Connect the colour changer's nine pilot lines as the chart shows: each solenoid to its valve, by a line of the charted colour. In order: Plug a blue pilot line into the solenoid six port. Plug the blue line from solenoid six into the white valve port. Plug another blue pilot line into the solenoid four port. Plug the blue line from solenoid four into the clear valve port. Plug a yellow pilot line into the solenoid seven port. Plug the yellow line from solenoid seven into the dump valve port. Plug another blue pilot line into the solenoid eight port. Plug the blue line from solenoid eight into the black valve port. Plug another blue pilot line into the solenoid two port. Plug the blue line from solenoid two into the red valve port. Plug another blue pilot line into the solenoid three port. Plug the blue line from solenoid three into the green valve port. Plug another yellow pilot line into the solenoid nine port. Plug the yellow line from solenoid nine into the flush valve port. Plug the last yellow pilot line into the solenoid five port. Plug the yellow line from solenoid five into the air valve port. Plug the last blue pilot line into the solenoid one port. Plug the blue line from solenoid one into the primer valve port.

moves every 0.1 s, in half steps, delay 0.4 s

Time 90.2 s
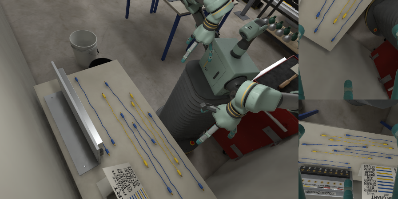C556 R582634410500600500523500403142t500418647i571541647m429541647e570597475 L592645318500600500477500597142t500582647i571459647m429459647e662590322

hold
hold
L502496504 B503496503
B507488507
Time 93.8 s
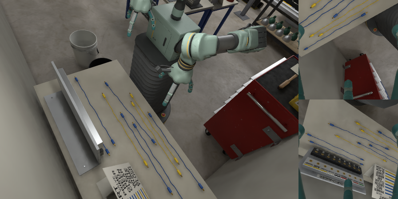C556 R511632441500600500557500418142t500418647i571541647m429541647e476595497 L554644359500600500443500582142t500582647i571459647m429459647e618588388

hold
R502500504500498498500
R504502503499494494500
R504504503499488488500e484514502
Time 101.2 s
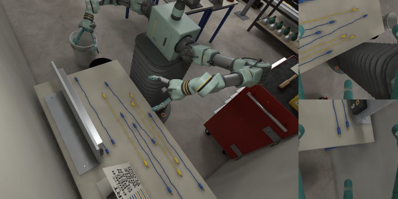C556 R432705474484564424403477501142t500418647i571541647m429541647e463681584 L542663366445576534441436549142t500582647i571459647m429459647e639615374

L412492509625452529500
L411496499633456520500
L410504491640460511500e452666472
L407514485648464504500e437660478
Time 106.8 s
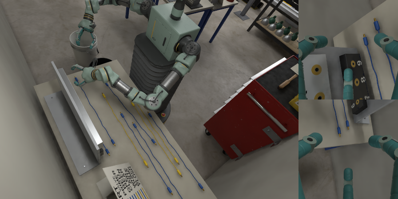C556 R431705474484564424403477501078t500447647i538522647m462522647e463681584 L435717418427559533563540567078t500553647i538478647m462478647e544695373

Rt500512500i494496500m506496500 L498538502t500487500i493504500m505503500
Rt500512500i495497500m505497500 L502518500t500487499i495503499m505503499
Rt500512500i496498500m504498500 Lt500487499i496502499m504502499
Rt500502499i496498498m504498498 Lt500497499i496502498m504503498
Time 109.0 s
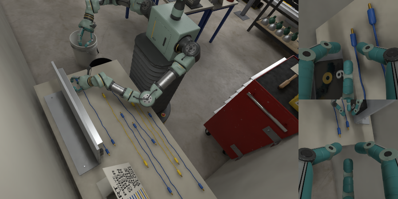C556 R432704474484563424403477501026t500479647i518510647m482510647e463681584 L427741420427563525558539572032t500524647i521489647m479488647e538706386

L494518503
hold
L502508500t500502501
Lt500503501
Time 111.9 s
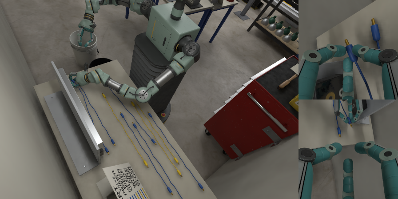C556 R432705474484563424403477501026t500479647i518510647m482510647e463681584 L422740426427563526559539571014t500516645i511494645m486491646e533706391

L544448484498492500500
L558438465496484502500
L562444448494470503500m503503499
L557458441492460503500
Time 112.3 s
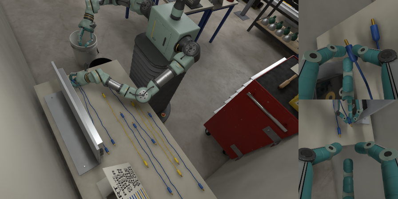C556 R432705474484563424403477501026t500479647i518510647m482510647e463681584 L423739426427563526559539571013t500516646i510494645m486491646e534706389

L549470440492452503500
L545476440490448503500
L545480440490448501500t500496499i498501500m504503498e517520504
L549480441488448501500t500496498i498501499m505503497e511520509
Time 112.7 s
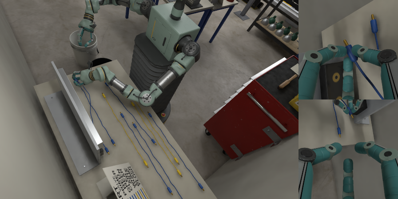C556 R432704474484563424403477501026t500479647i518510647m482510647e463681584 L430732422425563520553541574012t500515646i510494645m486492646e539706384

L554482447490448501500t500495498i497502499m506504497e508522515
L559484452490446499500t500495498i497502498e503528524
L562486460490446499500i498501499
L564486464490446497500
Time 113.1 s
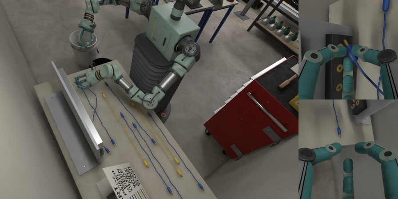C556 R432705474484563424403477501026t500479647i518510647m482510647e463681584 L438728411422563493529545584011t500515646i509495645m487492646e544710383

L565490470489448495500m505505498
L565490472489448495500e491552574
L565494472489448495500e494566596
L565500470489448493500e494570614
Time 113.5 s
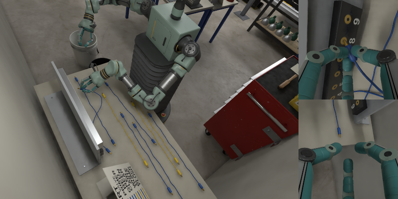C556 R432705474484563424403477501026t500479647i518510647m482510647e463681584 L446726403427562471507549587008t500514646i507496643m488491646e545713385

L554514461491446493500e492560614
L534528451493448491500e486540600
L501540443493456493500e476512563
L468546439495466493500e467484524
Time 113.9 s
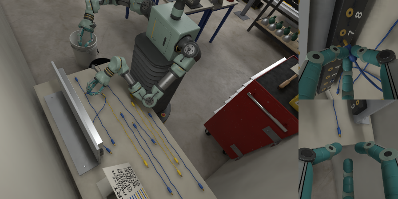C556 R432704474484563424403477501026t500479647i518510647m482510647e463681584 L456724397439561449484554582008t500514646i506496643m488491647e545721395

L455540447e465470494
L457526459498490498500m504506497e470466482
L473514475
L486504488
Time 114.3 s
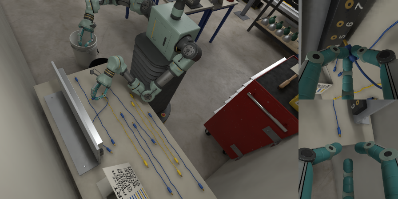C556 R432704474484563424403477501026t500479647i518510647m482510647e463681584 L463727390459560432465559573008t500514646i506496643m488491647e543729411

Lt500497499i502499501m502504498
hold
Lm502504499
hold
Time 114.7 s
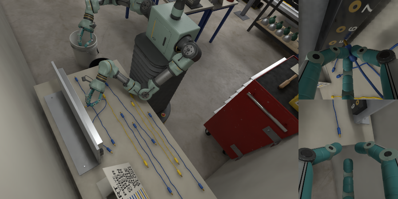C556 R432705474484564424403477501026t500479647i518510647m482510647e463681584 L456733382467560427459561568008t500514646i506496643m488492646e539725410

hold
hold
hold
hold
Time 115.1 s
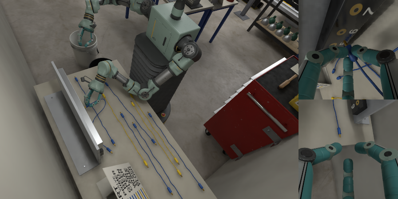C556 R432705474484563424403477501026t500479647i518510647m482510647e463681584 L455733382466560427459561568010t500514646i508496644m487492646e539725410

L504496500502506500500
L504496500502512500500
L504494498502518500500
L501494496502522500500m504503498
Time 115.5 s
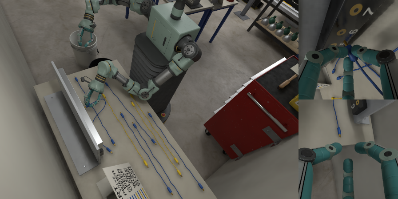C556 R432705474484563424403477501026t500479647i518510647m482510647e463681584 L455733382466560427459561568010t500514646i508495644m486492647e539725409

L501494496502520500500
L501496496502516500500
L502496498502510500500
L502496498500506500500
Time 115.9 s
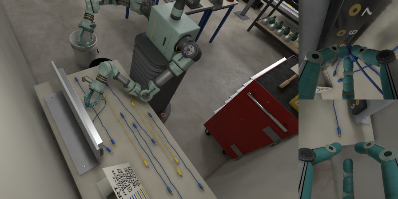C556 R432705474484563424403477501026t500479647i518510647m482510647e463681584 L455733382462560430464560571010t500514646i508495644m486492647e540725408

L502496500
hold
hold
L496498497
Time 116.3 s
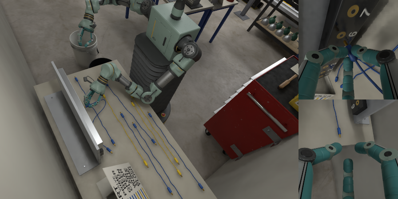C556 R432705474484563424403477501026t500479647i518510647m482510647e463681584 L455733381456561434470559575010t500514646i508495644m486492647e543725403

L489498493
L487496492
L489496491
L493498493
L497500494
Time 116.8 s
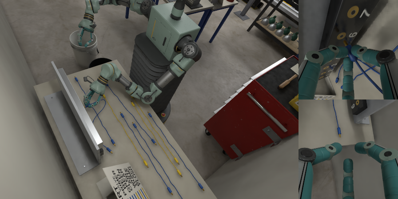C556 R432705474484563424403477501026t500479647i518510647m482510647e463681584 L454733381456561434471560575010t500514646i508495644m486492647e543725403

L499500494
L499500494
Lm504502498e495490489
L500498496
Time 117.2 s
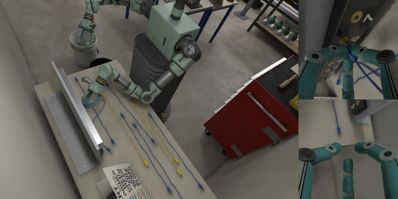C556 R432705474484563424403477501026t500479647i518510647m482510647e463681584 L452733380456561434471560575010t500514646i508495644m486492647e542723402

hold
L502496498
hold
hold
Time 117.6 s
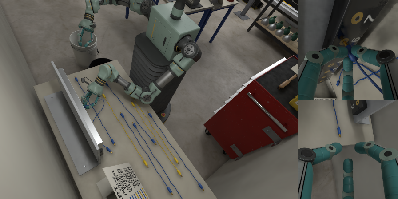C556 R432705474484563424403477501026t500479647i518510647m482510647e463681584 L451733379456561434471560575010t500514646i508495644m487492647e541723402

L502498498
L500498496
hold
L497498494
hold
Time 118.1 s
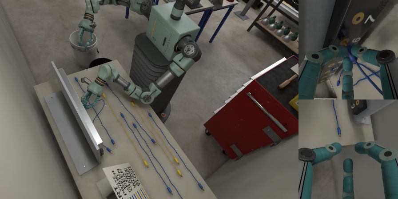C556 R432705474484563424403477501026t500479647i518510647m482510647e463681584 L451733379456561434471560575010t500514646i508495644m487491647e541722401

hold
Lm503504498
Lt500496498i499500500m504504498
Li499501500
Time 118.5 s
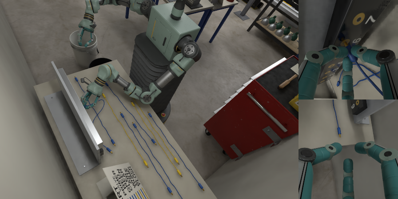C556 R432704474484563424403477501026t500479647i518510647m482510647e463681584 L451733378456561434471560575010t500514646i508495644m487491647e541722400

Lt500495498i498501499m505505497
Lt500498499i499500499m503503498
Lt500501500i501499500m500501500
Lt500502500i503498501m498499500
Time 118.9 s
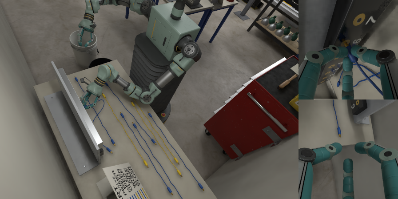C556 R432705474484563424403477501026t500479647i518510647m482510647e463681584 L451733378456561434471560575009t500514646i508495644m487491646e541722400

L500498498t500503500i504498501m497499500
Lt500504500i505498501m496498500
Lt500507500i508496501m494497500
Li508495501
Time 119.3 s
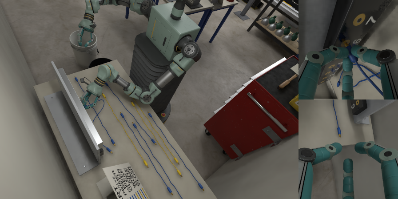C556 R432705474484563424403477501026t500479647i518510647m482510647e463681584 L451733378456561434471560575010t500515646i507496643m487491646e541722400

Li507496501m497499500
L504496500i505497501
Li503498501
L508500499499504506500t500500501i502499501
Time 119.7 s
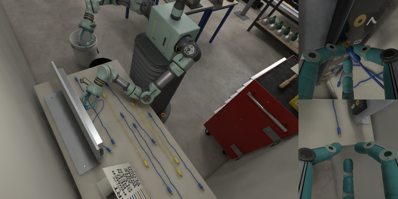C556 R432705474484563424403477501026t500479647i518510647m482510647e463681584 L450734378456561434471560575021t500520646i513493645m482489646e541721400

L514506502494512517500
L521512503491520527500i502499501
L525516505492526533500
L525516505493528537500
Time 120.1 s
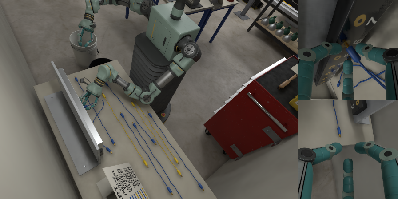C556 R432705474484563424403477501026t500479647i518510647m482510647e463681584 L450733378456561434471560575028t500523646i518489645m481488646e541721400

L525518505495528537500
L521514505496524531500e574502448
L515508504498516520500
hold
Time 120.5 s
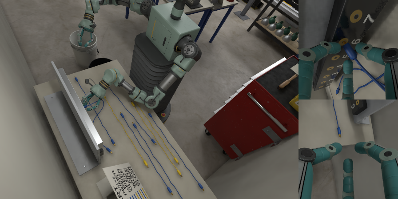C556 R432705474484563424403477501026t500479647i518510647m482510647e463681584 L452735379442551437470559575030t500523647i520488646m481488646e549724395

hold
hold
hold
L504494501t500495500i497502500m503502500
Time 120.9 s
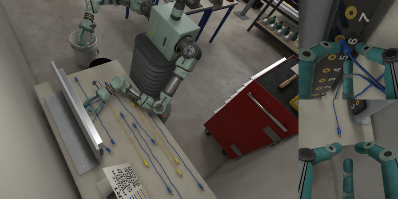C556 R432704474484563424403477501026t500479647i518510647m482510647e463681584 L455737379427540444470556578030t500523647i520488646m480488646e561726387

L504492501t500494500i496502500m504503500
hold
L502494502t500494500i496502500m504502500
Lt500494500i496502500m504502500
Lt500494500i496503500m504502500
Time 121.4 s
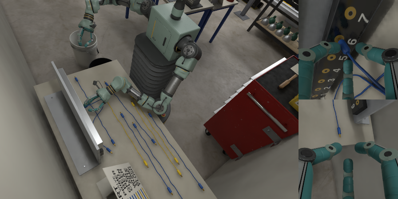C556 R432705474484563424403477501026t500479647i518510647m482510647e463681584 L455737380427539445471555578029t500522647i520489647m481489646e562726386

L502494500t500494500i496503500m504503500
Lt500499500i500501500m504503500
L502492498t500500499m504503500
L501490496i500500499m505502500
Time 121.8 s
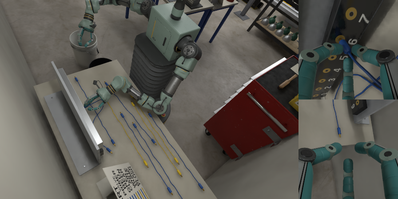C556 R432705474484563424403477501026t500479647i518510647m482510647e463681584 L455737380427539445471555578016t500514647i515491647m485491647e562726386

L499492494m505502500
L495494493m505502500
L493496491t500496498i495503498m504502497
L489496489t500491495i489507494m509505493
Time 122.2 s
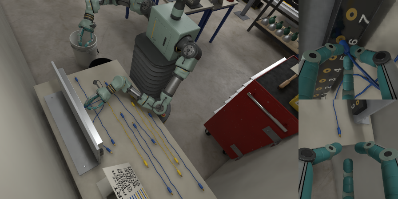C556 R432704474484563424403477501026t500479647i518510647m482510647e463681584 L455736380427539445471555578011t500512648i514491647m490495647e562726386

L486496488t500486493i484510491m515508489
L484496488i484510491
L484496486m515508490
L482496486
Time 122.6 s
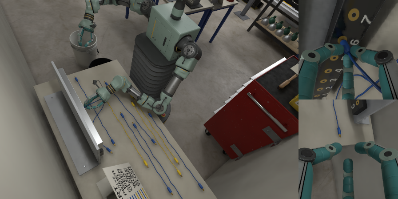C556 R432704474484563424403477501026t500479647i518510647m482510647e463681584 L454736379427539445471555578009t500513647i514492647m493496647e562725386

L484496486
hold
L495496493
L500496496
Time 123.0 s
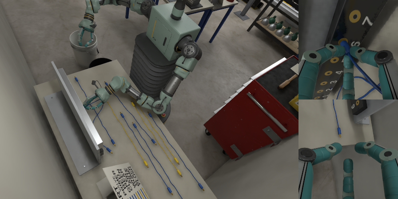C556 R432704474484563424403477501026t500479647i518510647m482510647e463681584 L453736379427540445471555578006t500511646i512492646m493497646e561725386

L504496498e501496494
L506496499
hold
hold
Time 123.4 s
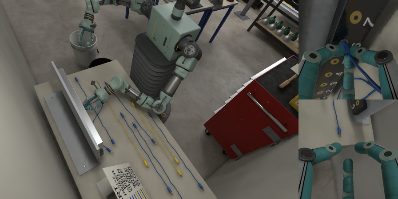C556 R432704474484563424403477501026t500479647i518510647m482510647e463681584 L452736378427539445471555578006t500512646i512492646m493497646e560724386

L504494500
hold
Lt500489494i487508492m513507492
Lt500490495i489507493m511506493
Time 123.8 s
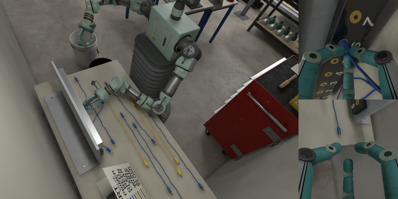C556 R431705474484563424403477501026t500479647i518510647m482510647e463681584 L453736378426539445471555578006t500511646i512492646m493497646e561724385

L502496500t500492496i491506494m509504494
Lt500499498i497503497m501500498
L509492505t500507500i504499500m492495500
L524482517t500509500i506497501m489493501
L544466533t500509501i507497502m488492502
L562446545500502500500t500505500i504498501m493495501e521518509
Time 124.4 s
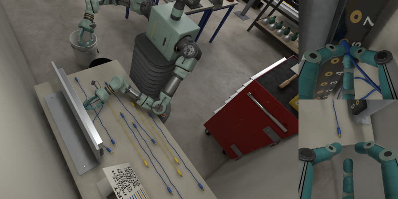C556 R432705474484563424403477501026t500479647i518510647m482510647e463681584 L453736378427539445471555578006t500511646i512492646m493497646e561724385

L568424548502508500500t500501500e524508497
L568404544506520499500e525490477
L557396535512532499500e524470453
L544396527516540498500e524450435
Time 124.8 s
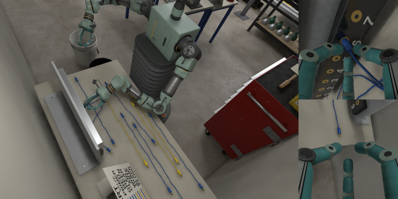C556 R432705474484563424403477501026t500479647i518510647m482510647e463681584 L455734380426539445471555578022t500520646i517490646m484491646e562725386

L529400521518546498500m501501500e519430423
L516400518518548496500e512416418
L504400518517548494500e504406421
L496402517517550492500
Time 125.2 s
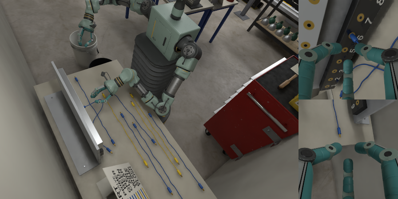C556 R432704474484563424403477501026t500479647i518510647m482510647e463681584 L465721388422541452477553582026t500521646i518490647m481489646e566725384

L488404516517550492500
L484406514517550490500
L481406512517548490500
L481402512515548488500
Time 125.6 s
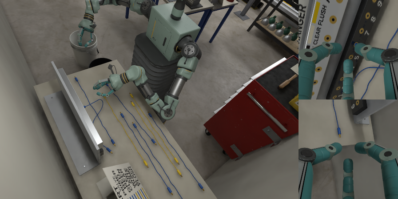C556 R432705474484563424403477501026t500479647i518510647m482510647e463681584 L468706391414546477500545589026t500521646i518490647m482490646e569714371

L479402511515548488500
L475400511512550486500
L471398512512548486500e437414498
L469396514510546487500
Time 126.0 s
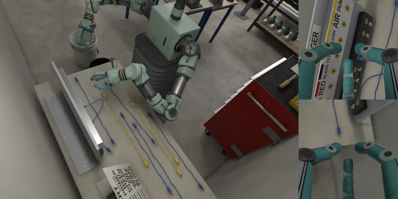C556 R432705474484563424403477501026t500479647i518510647m482510647e463681584 L465692395414552504526537589025t500521646i518490647m482490646e567698362

L471400514509536489500
L476412515505526491500
L483436512
L493462507
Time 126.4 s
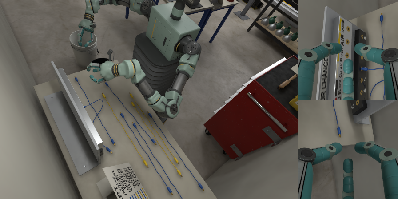C556 R432705474484563424403477501026t500479647i518510647m482510647e463681584 L461677397423557529551528581025t500521646i518490647m482490646e561683359

L498482502500502500500
hold
hold
hold
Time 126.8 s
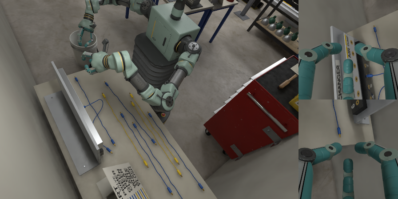C556 R432705474484563424403477501026t500479647i518510647m482510647e463681584 L457663400432559544566522572025t500521646i518490647m482490646e551670360

hold
B500504500
B500512500
B500522500
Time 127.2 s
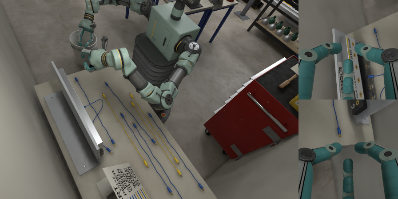C556 R432705474484564424403477501026t500479647i518510647m482510647e463681584 L456661400433559544566522572025t500521646i518490647m482490646e550669361

B500531500
B500539500
B500547500
L504498500 B500553500
B500559500
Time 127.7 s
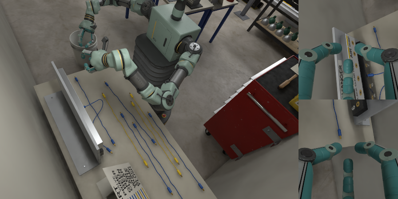C556 R434705471485563424403477501026t500479647i518510647m482510647e465681580 L458661397433560544566522572025t500521646i518490647m482490646e553669357

B500565500
B500569500
B500572500
B500574500
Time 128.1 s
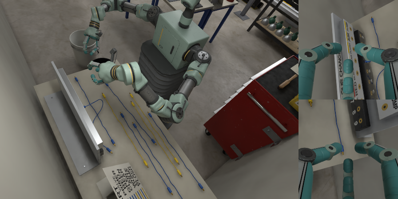C556 R446704453484563424403477501026t500479647i518510647m482510647e479681560 L471661379433559544566522572025t500521646i518490647m482490646e567669337

B500576500
B500575500
B500573500
B500570500
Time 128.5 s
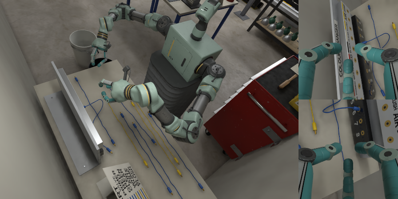C556 R460704432484563424403477501026t500479647i518510647m482510647e491681542 L485661358433559544566522572025t500521646i518490647m482490646e579669319

B500566500
B500562500
B500556500
B500549500
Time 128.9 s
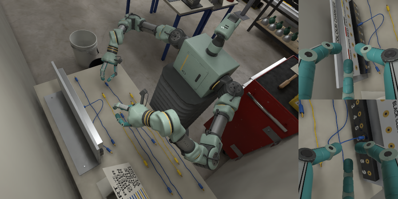C556 R480704404484564424403477501026t500479647i518510647m482510647e513681512 L504661330433559544566522572025t500521646i518490647m482490646e600669288

B500541500
B500533500
B500525500
B500516500
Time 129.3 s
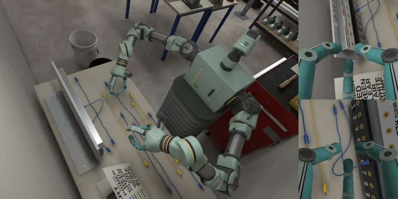C556 R492704386484564424403477501026t500479647i518510647m482510647e523681496 L517661311433559544566521572025t500521646i518490647m482490646e610669273

hold
hold
hold
hold
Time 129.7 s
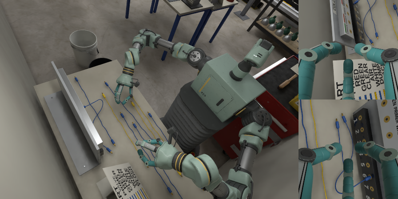C556 R501704373484564425403477501026t500479647i518510647m482510647e531681484 L525661299433559545566521572025t500521646i518490647m482490646e618669261

hold
hold
R506498481
R506502465500498502500
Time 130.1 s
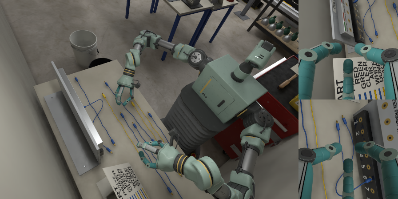C556 R501705373484564424403477501026t500479647i518510647m482510647e532681483 L526661299433559544566522572025t500521646i518490647m482490646e619669260

R503510441500490504500
R499518424501480506500
R493524410501470510500
R488530405501462512500
